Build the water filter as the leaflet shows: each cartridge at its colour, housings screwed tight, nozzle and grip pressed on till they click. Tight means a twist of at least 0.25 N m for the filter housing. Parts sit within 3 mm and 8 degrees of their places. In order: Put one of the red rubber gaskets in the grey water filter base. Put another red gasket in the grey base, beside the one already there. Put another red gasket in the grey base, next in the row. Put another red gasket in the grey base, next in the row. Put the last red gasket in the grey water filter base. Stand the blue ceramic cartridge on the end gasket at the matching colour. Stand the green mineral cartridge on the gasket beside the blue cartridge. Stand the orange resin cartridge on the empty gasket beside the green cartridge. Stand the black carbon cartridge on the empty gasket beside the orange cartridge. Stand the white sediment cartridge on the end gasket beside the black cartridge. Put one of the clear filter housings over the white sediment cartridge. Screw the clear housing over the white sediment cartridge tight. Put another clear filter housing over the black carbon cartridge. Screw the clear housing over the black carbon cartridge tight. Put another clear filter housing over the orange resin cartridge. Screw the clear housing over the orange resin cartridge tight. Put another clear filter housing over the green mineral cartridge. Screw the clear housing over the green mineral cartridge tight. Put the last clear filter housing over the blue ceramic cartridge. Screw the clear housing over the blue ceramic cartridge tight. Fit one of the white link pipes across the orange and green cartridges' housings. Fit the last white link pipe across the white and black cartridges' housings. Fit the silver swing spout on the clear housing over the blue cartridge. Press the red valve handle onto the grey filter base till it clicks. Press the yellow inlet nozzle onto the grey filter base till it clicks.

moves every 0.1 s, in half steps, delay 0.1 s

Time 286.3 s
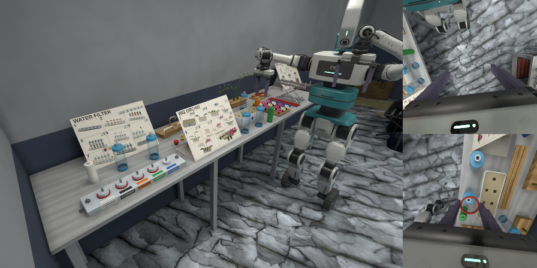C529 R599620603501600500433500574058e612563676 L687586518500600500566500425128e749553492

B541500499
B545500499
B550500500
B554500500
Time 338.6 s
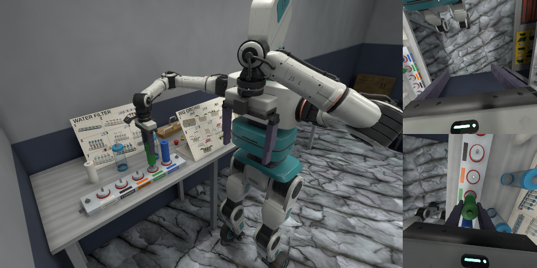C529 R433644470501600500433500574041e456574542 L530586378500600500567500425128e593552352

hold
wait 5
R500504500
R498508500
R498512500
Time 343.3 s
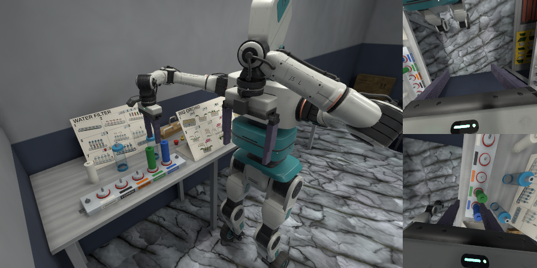C529 R443623462500600500433500574062e454566536 L530586378500600500567500425128e593552352

hold
R500500500 B497500500
B493500500
B489500500
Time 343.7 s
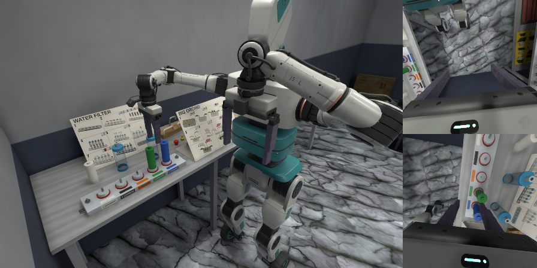C529 R444623463501600500433500574062e455566537 L531586379500600500567500425128e594552353

B484500500
B480500500
B475500500
B471500500
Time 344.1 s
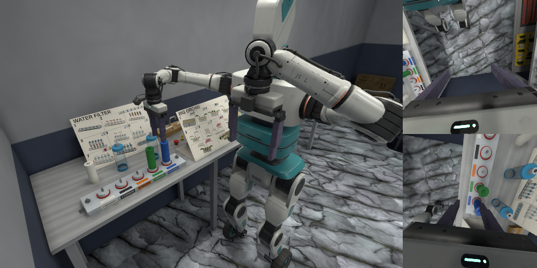C529 R450623469501600500433500574062e462566543 L538586385500600500567500425128e600552359

B467500500
B463500500
B459500500
B456500500
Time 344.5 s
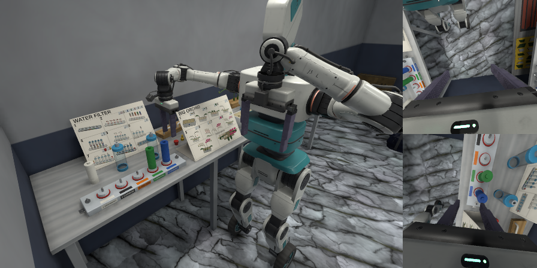C529 R462623480501600500433500574062e474566554 L550586395500600500567500425128e612552370

B452500500
B448500500
B445500500
B443500500
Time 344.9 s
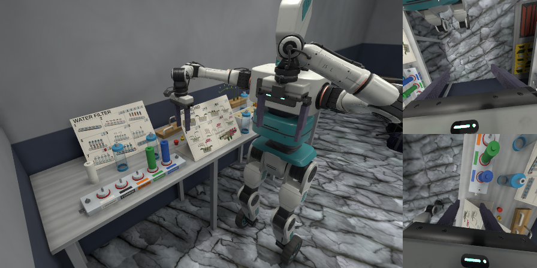C529 R480623495501600500433500574062e491566569 L567586411500600500567500425128e629552385

B440500500
B437500500
B435500500
B433500500
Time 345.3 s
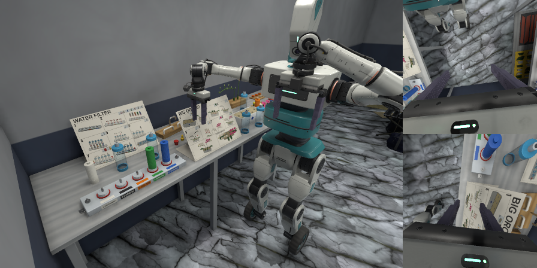C529 R500622514501600500433500574062e512566588 L588586429500600500567500425128e650552404

B431500500
B430500500
B429500500
B428500500
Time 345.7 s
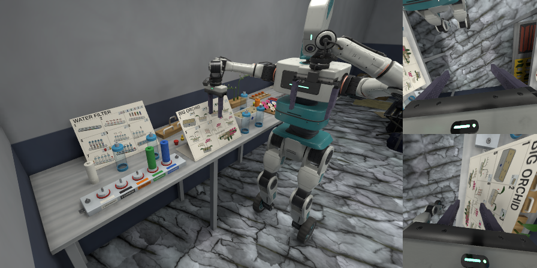C529 R524622535501600500433500574062e535566609 L611586450500600500567500425128e673552425

B427500500
B427500500
B427500500
B427500500
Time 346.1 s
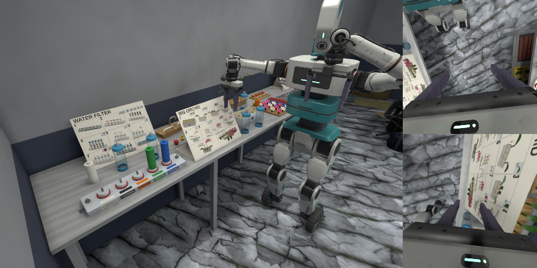C529 R548622557501600500433500574062e559566631 L636586472500600500567500425128e698552446

B427500500
B428500500
B430500500
B431500500
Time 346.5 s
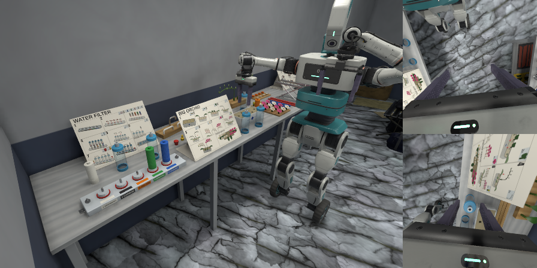C529 R572622578500600500433500574062e583566652 L660586494500600500567500425128e722552468

B433500500
B434500500
B436500500
B439500500
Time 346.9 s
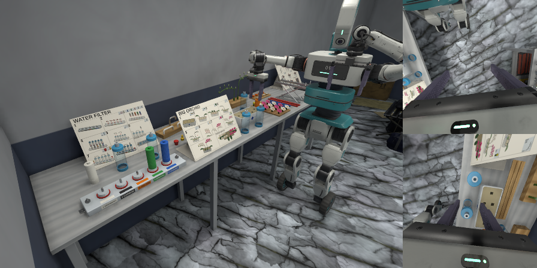C529 R594622598501600500433500574062e605566672 L682586514500600500567500425128e744552488

B442500500
B445500500
B448500500
B451500500
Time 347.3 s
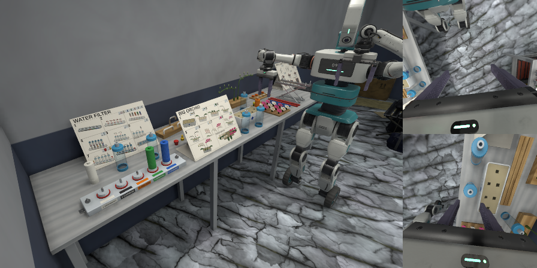C529 R613622615500600500433500574062e624566689 L700586530500600500567500425128e762552504

B455500500
B458500500
B462500500
B466500500
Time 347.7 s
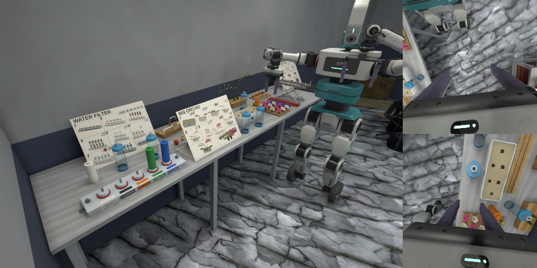C529 R627622627500600500433500574062e638566701 L714586543500600500567500425128e777552517

B471500500
B475500500
B479500500
B483500500
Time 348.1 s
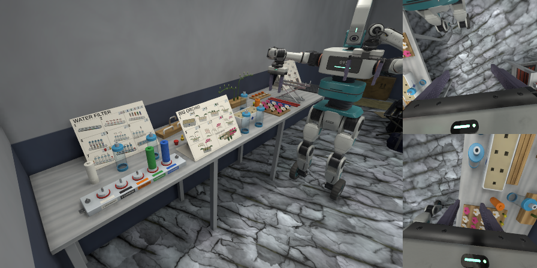C529 R635622635500600500433500574062e647566709 L723586551500600500567500425128e785552525

B487500500
B492500500
hold
hold
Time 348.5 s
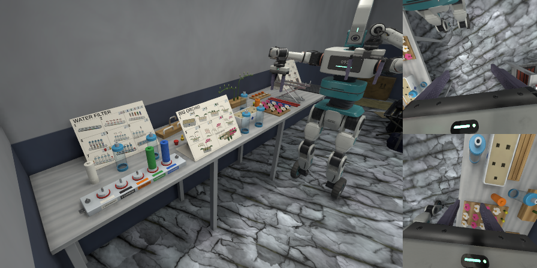C529 R638622638500600500433500574062e650566712 L726586553500600500567500425128e788552527

hold
hold
hold
R488504516
